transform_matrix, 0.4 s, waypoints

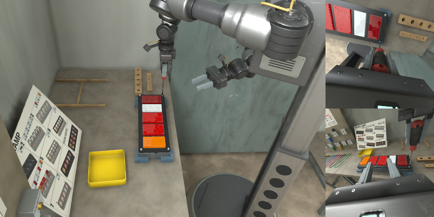R 334 -16 200, 69 69 -20, 71 -71 0, 41. L 502 -41 197, 0 0 -100, 45 -90 0, 32. Base. Camera 94 1015 967, 27 -70 -66, -91 -40 6
right matrix: 0.147 0.707 0.691 0.334 0.142 -0.707 0.693 -0.016 0.979 -0.004 -0.205 0.200; gripper: 0.041
left matrix: 0.895 0.445 0.003 0.502 0.445 -0.895 0.000 -0.041 0.002 0.002 -1.000 0.197; gripper: 0.032
base: 0.000 0.000 0.000

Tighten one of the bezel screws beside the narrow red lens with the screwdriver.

right matrix: 0.146 0.707 0.691 0.334 0.142 -0.707 0.693 -0.015 0.979 -0.003 -0.204 0.200
left matrix: 0.421 0.907 -0.006 0.502 0.907 -0.421 0.002 -0.042 0.000 -0.006 -1.000 0.201; gripper: 0.000
